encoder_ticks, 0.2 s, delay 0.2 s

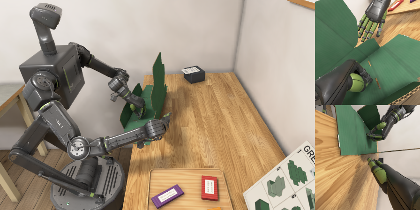R joints 45 35 -28 72 93 -73 -113, 601 -207 841, 61 26 -75, -33 94 5, 28, tips 56 104 74, 27 144 97, 4 150 106, -18 145 98, -40 123 85. L joints 49 14 -70 115 17 -99 67, 422 -30 816, 4 -1 -100, -99 16 -4, 0, tips 12 -50 121, 20 -46 124, 3 -49 124, -12 -51 122, -27 -53 110. Torso joints 350. Base. Camera 582 -1027 1543, -5 84 -55, 100 3 -5
2565,2449,1726,2870,3102,1218,766,28,56,104,74,27,144,97,4,150,106,-18,145,98,-40,123,85,2610,2211,1253,3357,2240,924,2811,0,12,-50,121,20,-46,124,3,-49,124,-12,-51,122,-27,-53,110,350,0,0,2048

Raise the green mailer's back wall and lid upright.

2608,2470,1691,2851,3079,1144,918,28,56,104,74,27,143,97,4,153,102,-18,145,98,-40,123,85,2607,2213,1249,3352,2238,929,2811,0,19,-73,107,19,-32,117,5,-42,121,-12,-52,122,-27,-53,110,350,0,0,2048
